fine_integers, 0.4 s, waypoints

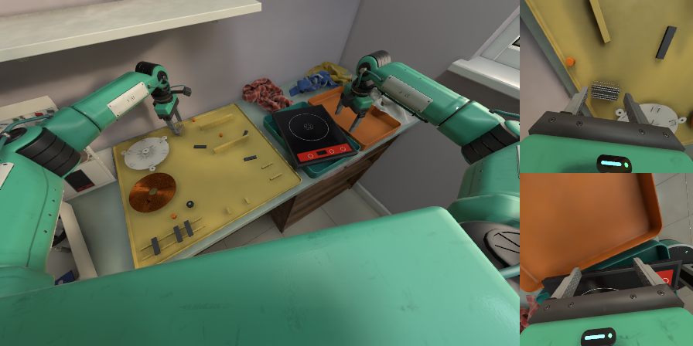R 619 -470 885, 0 0 -100, -100 -7 0, 100. L 768 219 852, 0 1 -100, -98 20 0, 68. Base. Camera 126 -15 1359, 54 -11 -84, -20 -98 0
61869,-46987,88479,-22948,21402,40,10000,76763,21856,85152,-19830,24304,50,6792,0,0,0

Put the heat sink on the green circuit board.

61875,-47000,88470,-22947,21400,37,10000,77028,22302,82660,-19716,24366,26,6792,-3,7,1
